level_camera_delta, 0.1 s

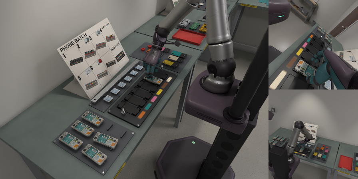R 109 685 901, 1 100 -2, -52 -1 -86, 55, tips 15 12 125, 24 81 126, 7 82 125, -10 40 66, -21 39 59. Camera 737, 0 67 75, 100 0 0

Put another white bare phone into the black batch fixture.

R488481478500500500500t500500500m500501500r500500500l500500499
